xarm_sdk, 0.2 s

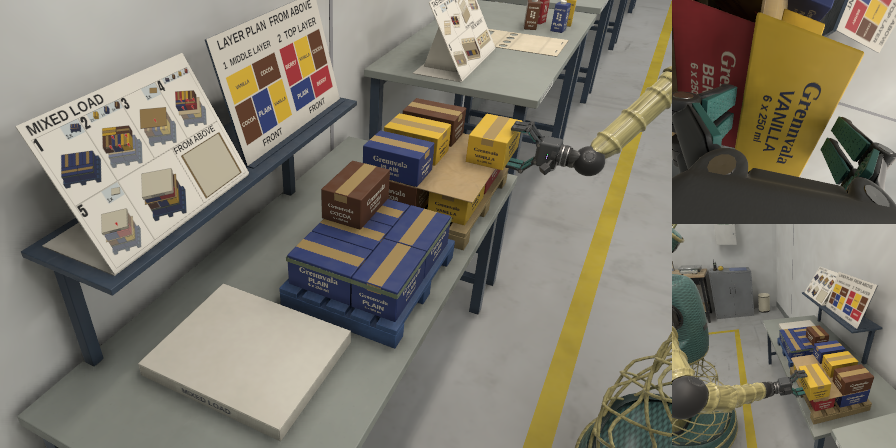R 782 -270 202, 97 23 0, 0 0 100, 112. Base. Camera 65 1311 1040, 55 -61 -56, -74 -67 0
arm.set_servo_cartesian([781.6, -270.5, 202.2, 90.0, 0.2, 103.2])
arm.set_gripper_position(849)
base.move(0.0, 0.0, 0.0)

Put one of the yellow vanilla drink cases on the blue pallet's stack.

arm.set_servo_cartesian([783.8, -270.5, 202.5, 90.1, 0.1, 103.2])
base.move(-0.1, 0.0, 0.0)
